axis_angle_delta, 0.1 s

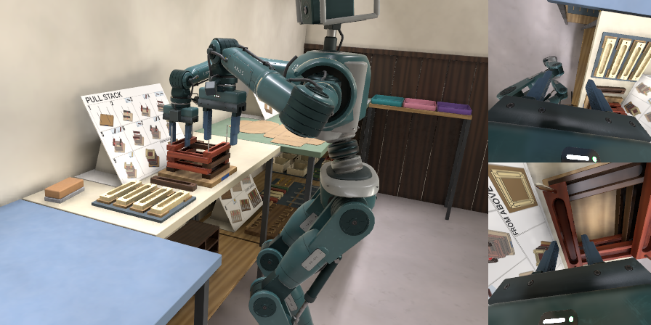R 488 -11 108, 0 0 -100, -97 26 0, 45. L 290 330 225, 0 0 -100, 93 -37 0, 66. Base. Camera 108 1356 493, 11 -95 -30, -99 -13 6

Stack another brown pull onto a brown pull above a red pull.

right position: 0.1 -0.2 1.8
left position: 0.0 0.0 0.0
base: 0.0 0.0 0.0
